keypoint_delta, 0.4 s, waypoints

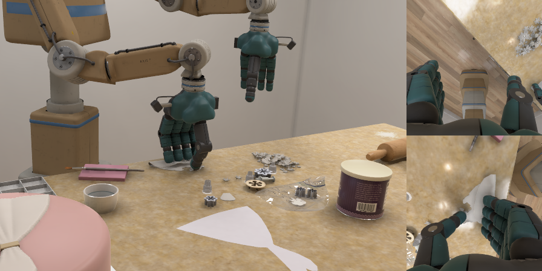R -13 428 1191, -1 100 2, -54 -2 84, 37, tips 0 -33 180, 43 30 184, 14 30 184, -14 30 184, -43 30 184. L 178 301 1503, 0 100 0, -21 0 -98, 156, tips 0 97 180, 43 -93 183, 14 -93 183, -14 -93 183, -43 -93 183. Camera 456, 2 30 95, 100 -6 0

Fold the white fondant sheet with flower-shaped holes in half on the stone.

R500506499494500509506500491t500509497i500496499m500496499r500496499l500496499 L500500500
